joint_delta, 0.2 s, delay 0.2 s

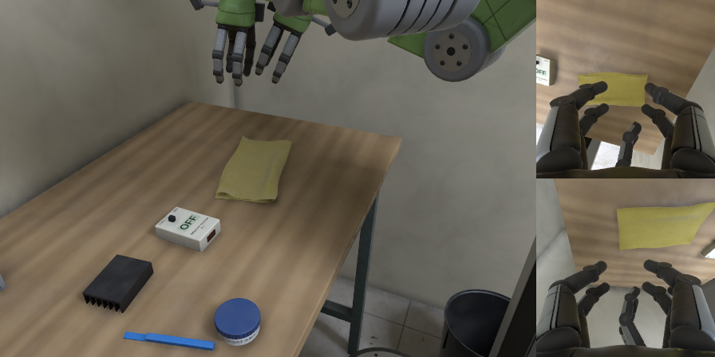R joints 18 -30 56 98 148 131 16, 458 -254 178, 38 15 -91, -26 96 5, 51, tips 18 -33 146, 18 33 147, -18 33 146, -18 -33 147. L joints -45 34 39 31 126 129 -78, 508 -186 184, 10 9 -99, 26 -96 -6, 51, tips 18 34 146, 18 -33 147, -18 -33 146, -18 33 147. Torso joints 727. Camera 70 523 462, 39 -75 -54, -90 -44 -3

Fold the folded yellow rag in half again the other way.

R499497504497502497502501t500500500i500501499m500500500r500500500 L500500503497501498502499t500500500i500500499m500500500r500501500 T453
